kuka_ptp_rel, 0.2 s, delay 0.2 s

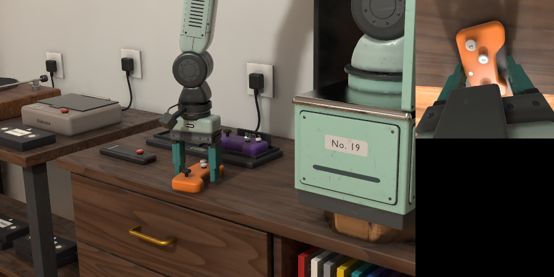R joints -6 55 4 116 -22 9 104, 402 39 22, 1 0 -100, -96 -28 0, 70. Camera -545 1039 487, 65 -71 -27, -74 -67 -4

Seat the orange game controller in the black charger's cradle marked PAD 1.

PTP_REL {A1 1.43, A2 -2.99, A3 1.28, A4 0.61, A5 0.42, A6 2.56, A7 -1.02}
GRIP(60.4)
